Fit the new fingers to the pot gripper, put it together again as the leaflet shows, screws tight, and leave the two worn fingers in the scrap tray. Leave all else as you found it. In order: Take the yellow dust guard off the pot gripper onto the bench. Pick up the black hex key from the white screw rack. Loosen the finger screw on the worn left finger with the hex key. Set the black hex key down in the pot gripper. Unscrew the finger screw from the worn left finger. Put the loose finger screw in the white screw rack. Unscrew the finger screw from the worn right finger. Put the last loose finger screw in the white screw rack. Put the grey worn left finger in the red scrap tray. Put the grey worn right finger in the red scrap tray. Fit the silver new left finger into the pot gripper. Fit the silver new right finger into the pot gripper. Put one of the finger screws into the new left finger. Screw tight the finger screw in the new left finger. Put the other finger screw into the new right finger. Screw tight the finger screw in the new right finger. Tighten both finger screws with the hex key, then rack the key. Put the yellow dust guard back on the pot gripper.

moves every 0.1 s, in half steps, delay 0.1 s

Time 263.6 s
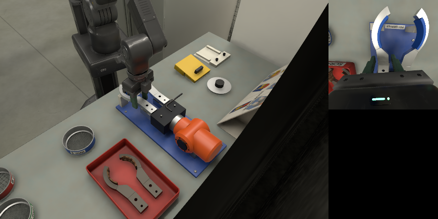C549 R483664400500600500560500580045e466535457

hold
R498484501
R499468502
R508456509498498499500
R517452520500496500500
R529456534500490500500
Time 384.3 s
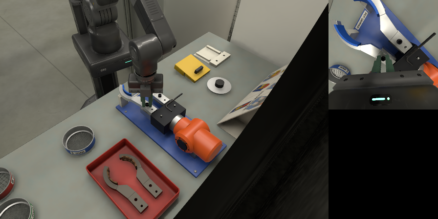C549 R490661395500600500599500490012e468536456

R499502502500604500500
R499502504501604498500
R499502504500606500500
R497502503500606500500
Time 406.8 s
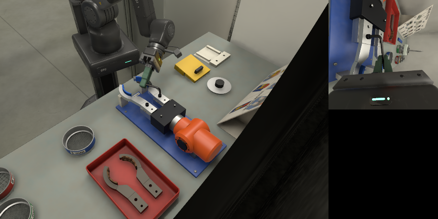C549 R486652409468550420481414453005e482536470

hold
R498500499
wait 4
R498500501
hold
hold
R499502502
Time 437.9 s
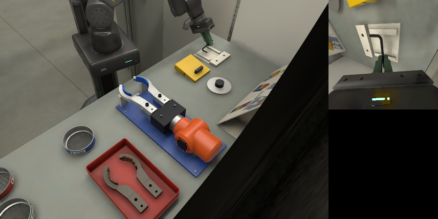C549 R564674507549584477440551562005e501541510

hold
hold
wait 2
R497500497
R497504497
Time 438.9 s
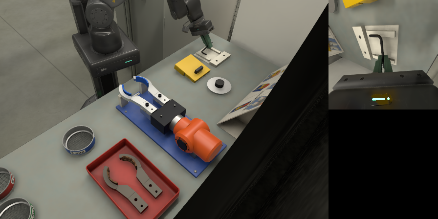C549 R564676506549584477440551562005e503543509

R498506499
R498506499
R498506499
hold
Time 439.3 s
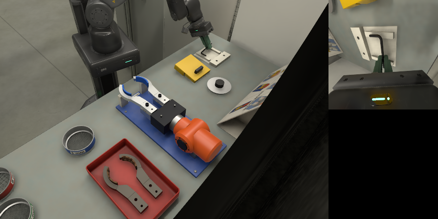C549 R564678506549584477440551561005e504544509

R499502498
hold
hold
hold
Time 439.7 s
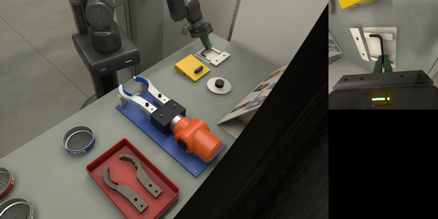C549 R564679506549584477440551562005e505544508

R498498499500500500514
R498498499500500500508
hold
hold
hold
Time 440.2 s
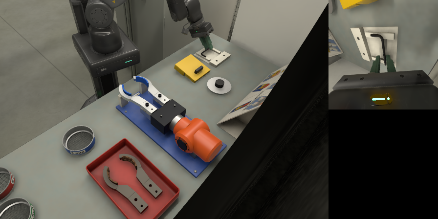C549 R564678506549584477440552562019e504544508

R498502501
R502498499
hold
R501498498
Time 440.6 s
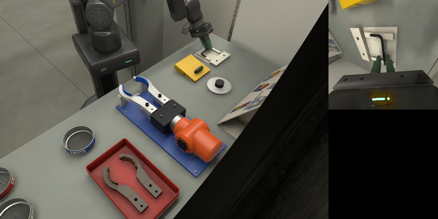C549 R564678506549584477440551561013e504544508

hold
hold
hold
hold
R494492500
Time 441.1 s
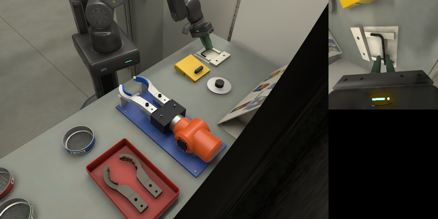C549 R564678506549584477440551562013e504544508

R489486503
R484478504
R483472501
R485474495501500502500
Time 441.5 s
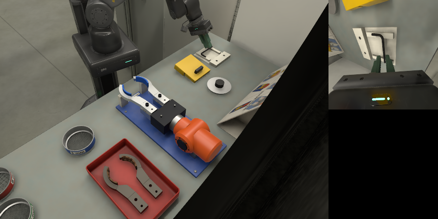C549 R562675506549584477440551562013e502542509

R488480490504500507503
R491484487506500508500
R493484488504500507500
R493488488504500507500
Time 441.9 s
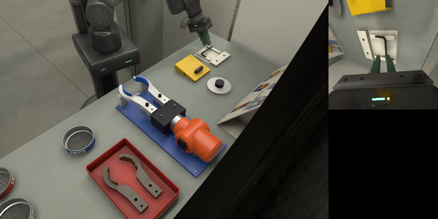C549 R560671504545587480438547563016e496538509

R495490490502500507500
R496490486503502505500
R496490486503502505500
R494490486503500505503
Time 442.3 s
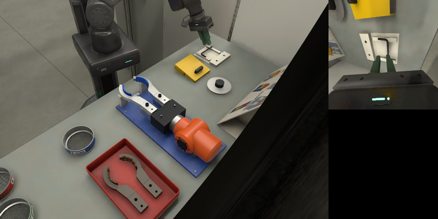C549 R559668502541590482436542565016e493536510

R493492489503500505500
R493494488503500505500
R494496486502500507500
R494496484502502507500
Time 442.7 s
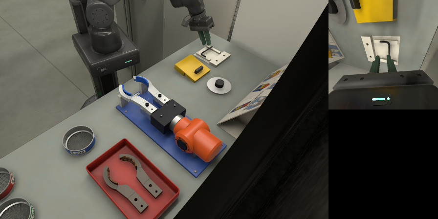C549 R558667499537592485434537565019e491535511

R494498486503502505500
R494496486503500505500
R494496484502500507500
R494498479502500507500
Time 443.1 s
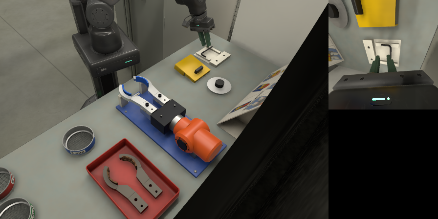C549 R557667496533593487433533566019e490534511

R492502477504500507503
R492500477504502507500
R490500476503502509504
R489498467507500512500
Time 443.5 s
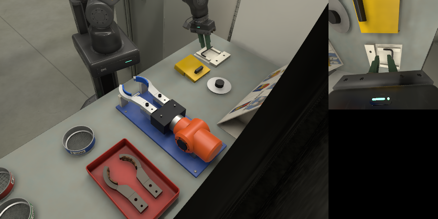C549 R556667492528595489432528568023e490534509

R485498458508500515500
R485500454510500516500
R485500454509502517503
R485498454507502517500
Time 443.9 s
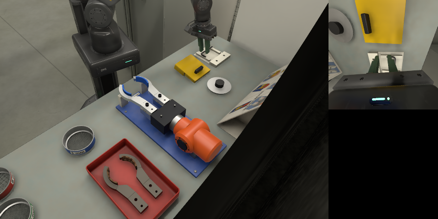C549 R553667483517598496429516569026e491534504

R484496456508500515500
R484496456510500516500
R485498454509500517503
R485500452507500517500
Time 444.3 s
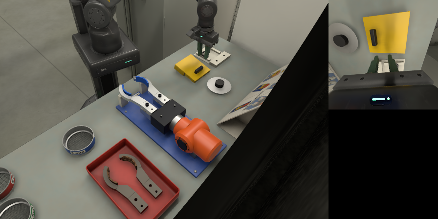C549 R550666473506600503429502570029e492536497

R485500454507502517500
R486500456509502517500
R485502460508500515500
R486512471505500510500
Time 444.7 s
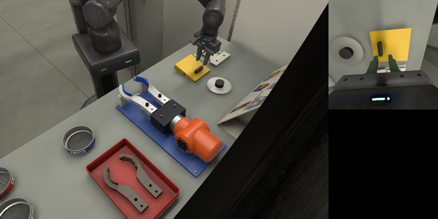C549 R547667463493599509430488570029e496539489

R489522482504500507503
R492528493
R492530500
R493524502
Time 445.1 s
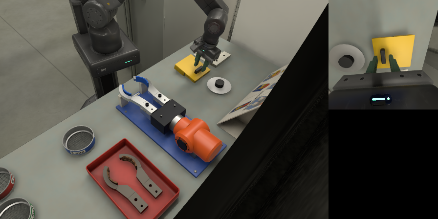C549 R545672460488599512430483570032e500543485

R495516503
R497508503
hold
hold
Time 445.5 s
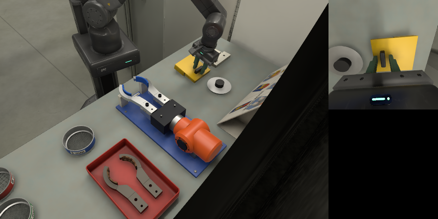C549 R545675461488599512430483570032e502545485

hold
R498498499500500500497
R499500502500500500494
R501504502501500502500
R501504504
R499504502502500501496
R498502501502500501500
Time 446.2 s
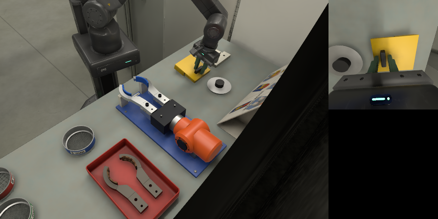C549 R545676461487598512431482570026e504546485

R498500501
hold
hold
hold
R498498499500500500478
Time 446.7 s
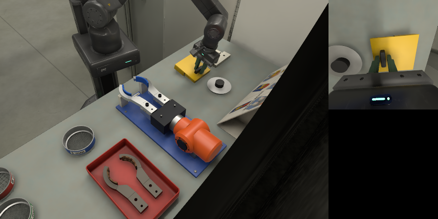C549 R545676461487598513431481570022e504546484

hold
hold
hold
hold
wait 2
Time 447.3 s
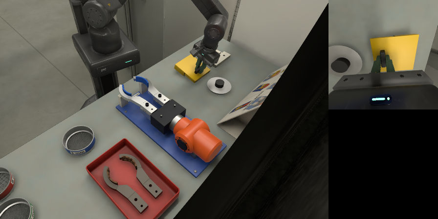C549 R545676461487598513431481570013e504546484

hold
R498490501
R498478501
R498464501
R498456499
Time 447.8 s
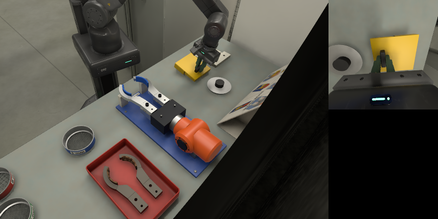C549 R545673461487598513431481570013e502544485

R495450494
R493448488499500498500
R488452478495500494500
R484456470493500494500
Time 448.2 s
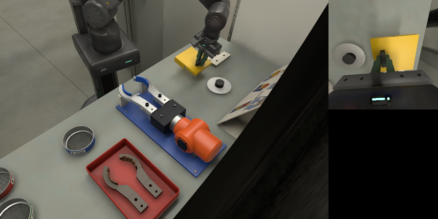C549 R544664459488599512430483570013e497540486

R482462463492500493500
R481464459492500491500
R479464458492500491500
R479464460490500491500
